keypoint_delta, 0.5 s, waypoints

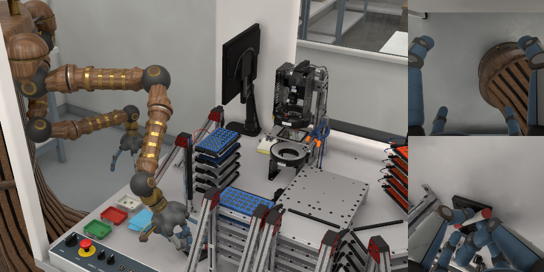R -59 1119 1226, 50 87 -3, 6 0 100, 12, tips 0 -17 179, -26 0 114, 0 14 177, -60 0 179. L -342 1264 1940, 0 100 0, 23 0 -97, 195, tips 0 110 179, 110 0 179, 0 -110 179, -110 0 179. Camera 1950, 0 49 87, 100 1 0

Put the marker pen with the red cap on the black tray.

R501502501501499511500499488t500504498i500500500m500495497r500500500 L500500500500500500500500500
